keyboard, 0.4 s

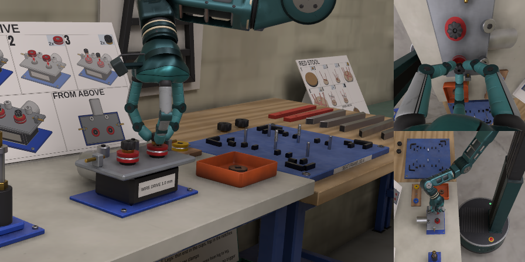R -54 248 1098, 0 100 0, -28 0 96, 17, tips 0 -16 152, 14 8 152, -15 9 152. Camera 356, 1 21 98, 100 -6 0

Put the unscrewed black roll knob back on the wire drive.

> e47 x15 thumb 0 2 -2 index -2 -1 -2 middle 2 -1 -3
